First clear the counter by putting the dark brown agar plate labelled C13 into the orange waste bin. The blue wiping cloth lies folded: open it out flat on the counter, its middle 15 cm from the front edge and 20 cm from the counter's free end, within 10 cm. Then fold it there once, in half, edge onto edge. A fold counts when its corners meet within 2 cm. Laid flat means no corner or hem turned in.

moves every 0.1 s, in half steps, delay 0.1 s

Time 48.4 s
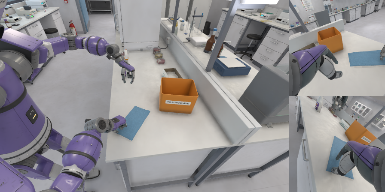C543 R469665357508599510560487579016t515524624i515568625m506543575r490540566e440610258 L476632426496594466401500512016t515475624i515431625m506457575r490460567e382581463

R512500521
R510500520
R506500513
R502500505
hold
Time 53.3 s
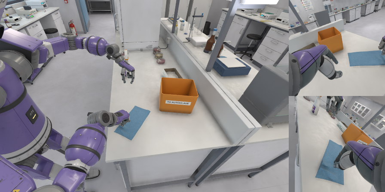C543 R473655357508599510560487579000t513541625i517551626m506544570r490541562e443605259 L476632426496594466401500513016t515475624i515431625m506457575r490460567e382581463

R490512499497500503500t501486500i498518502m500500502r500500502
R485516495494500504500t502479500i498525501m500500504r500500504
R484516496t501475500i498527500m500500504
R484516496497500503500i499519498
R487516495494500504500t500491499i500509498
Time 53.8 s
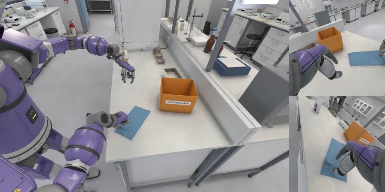C543 R470659356505600507561491579029t515516625i515577626m506544574r490541566e442606259 L476632426496594466401500513016t515475624i515431625m506457575r490460567e382581463

R491512497
hold
Rt501500500i500499500
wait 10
R500508500
R499516497
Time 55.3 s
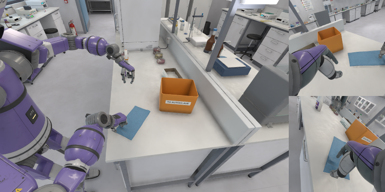C543 R469660356504600505561494579032t515514624i515579626m506544574r490541566e442607259 L476632426496594466401500513016t515475624i515431625m506457575r490460567e382581463

R497520497499500502500
R499518497
R499514497
R501512498
hold
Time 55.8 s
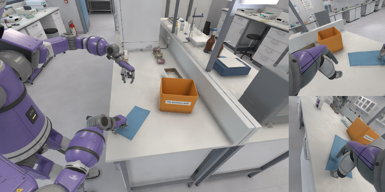C543 R468665355503600504561495579032t515514624i515579626m506544574r490541566e441608259 L476632426496594466401500513016t515475624i515431625m506457575r490460567e382581463

hold
hold
R502500505
R505500510
R505500515
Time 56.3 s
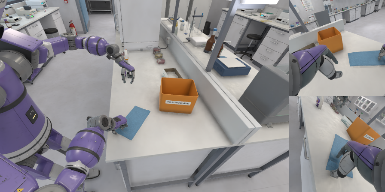C543 R469665356503600505561495579032t515514624i515579626m506544574r490541566e442608260 L476632426496594466401500513016t515475624i515431625m506457575r490460567e382581463

R507500515
R508500513
R506498513
R504498508
hold
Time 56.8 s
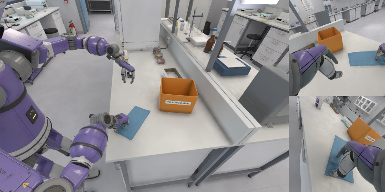C543 R470665359503600504561495579032t515514624i515579626m506544574r490541566e443609263 L476632426496594466401500513016t515475624i515431625m506457575r490460567e382581463

hold
hold
R500502500495500502500
R502504501492500504500
R501502503494500504500
hold
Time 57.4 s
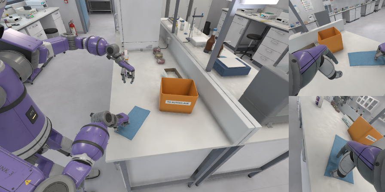C543 R471666359501600501561499579032t515514624i515579626m506544574r490541566e444608265 L476632426496594466401500512016t515475624i515431625m506457575r490460567e382581463

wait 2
Rt500505500i500495500
hold
Ri500495500
Rt500504500i500494500
Ri500494500
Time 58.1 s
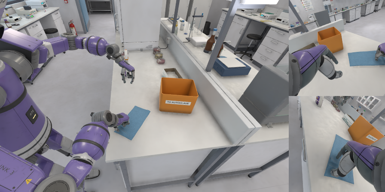C543 R471665359501600501561499579025t516518624i515574626m506544574r490541566e444608265 L476632426496594466401500513016t515475624i515431625m506457575r490460567e382581463

Rt500504500i500494500
Rt499503500i500494500
Rt499504500i500494500
Rt499504500i500494500
Rt500504500i500494500
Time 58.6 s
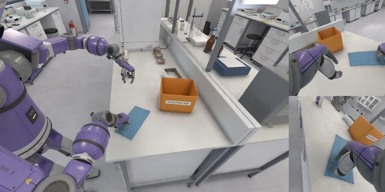C543 R471665359501600501561499579016t515523624i515565626m506544574r490541566e444608265 L476632426496594466401500513016t515475624i515431625m506457575r490460567e382581463

Rt500504500i500494500
Rt500504500i500494500
Rt500504500i501493500
Rt500504500i501493500
Rt500505500i501493499
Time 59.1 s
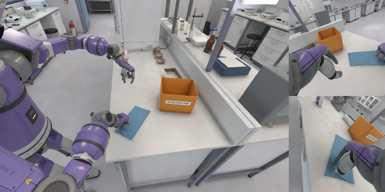C543 R471665359501600501561499579006t515529624i516556626m506544574r490541566e444608265 L476632426496594466401500513016t515475624i515431625m506457575r490460567e382581463

Rt500505500i501493498
Rt500505500i501494498
Rt500505500
Rt500505500
Rt500505500
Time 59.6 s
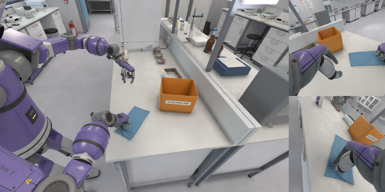C543 R471665359501600501561499579000t515535625i517548624m506544574r490541566e444608265 L476632426496594466401500513016t515475624i515431625m506457575r490460567e382581463

Rt500506500
Rt500506500
Rt500507499i499503501
Rt500508499
Rt500508499
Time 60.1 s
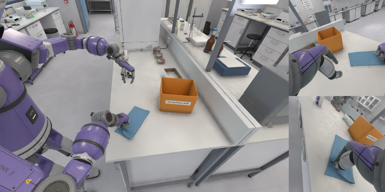C543 R470665359501600501561499579000t515540625i517551625m506544574r490541566e444608265 L476632426496594466401500513016t515475624i515431625m506457575r490460567e382581463

Rt500505499i500498499
Rt501506498i501493498m500500499r500500499
Rt502512496i503486495m500500497r500500497
Rt502514495i503485494
Rm500500497r500500497
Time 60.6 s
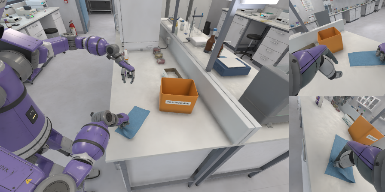C543 R471665359501600501561499579000t514543625i518552626m506544572r490541564e444608265 L476632426496594466401500513016t515475624i515431625m506457575r490460567e382581463

R500496500m500500497r500500497
R501486498m500500497
R504474495m500500497r500500497
R508466490m500500497r500501497
R510462484m500500497
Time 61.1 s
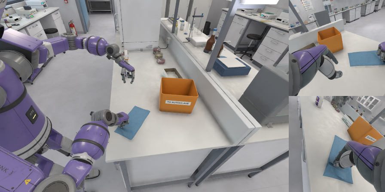C543 R471662359501600501561499579000t513543625i519551626m506544568r490541560e445605264 L476632426496594466401500513016t515475624i515431625m506457575r490460567e382581463

R512464483m500500497r500501497
R508476488m500500497
R504490495t503510496i500489496m500501498r500501498
hold
Rt502504498i499495498r500501500
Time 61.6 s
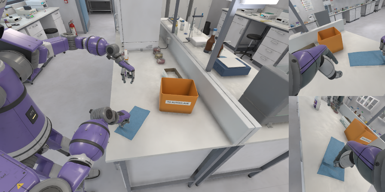C543 R473656356501600501561499579000t513543625i518552626m506544564r490542556e446602262 L476632426496594466401500512016t515475624i515431625m506457575r490460567e382581463

R500500500t502503499i500496499m500500503r500499503
Rt502504498m500499504r500499504
Rt502505498m500499504
R497504501t501502499i500499500m500499503r500499503
R495510502t501490500i499511501m500500504r500499504
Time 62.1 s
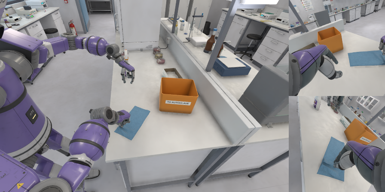C543 R473656356501600501561499579000t513541624i517552626m506544568r490542560e446602262 L476632426496594466401500513016t515475624i515431625m506457575r490460567e382581463

R493514502t501481500i498521501m500500506r500499505
R493514502t501477500i498524501r500499505
R492514504t501481500i499520499
R492514504i499510498
R492516504t500496500m500500501
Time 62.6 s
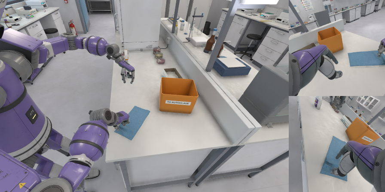C543 R471659357501600501561499579029t515517625i515577627m506544574r490540566e445604262 L476632426496594466401500513016t515475624i515431625m506457575r490460567e382581463

R492514504
R495510502
Rt500501500
hold
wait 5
R500506500
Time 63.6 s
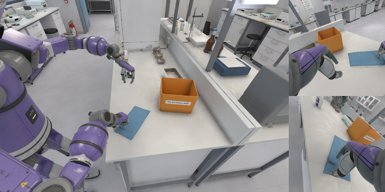C543 R470661357501600501561499579029t515516625i515578626m506544574r490540566e444606263 L476632426496594466401500513016t515475624i515431625m506457575r490460567e382581463

R500516500
R500522500
R500518500
R500510500
hold
